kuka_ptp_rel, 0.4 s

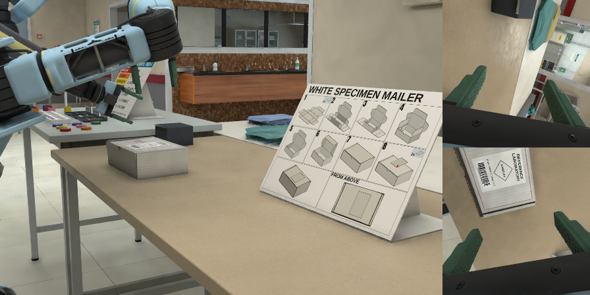R joints 140 21 -82 92 100 -101 -16, 514 -65 253, 14 0 -99, 99 -2 14, 100. L joints 144 65 -122 127 21 -48 -3, 594 272 155, 89 -15 -42, 42 -7 91, 80. Torso joints 342. Base. Camera -129 -1355 331, 55 82 -17, 83 -55 0

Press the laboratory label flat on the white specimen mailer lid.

END
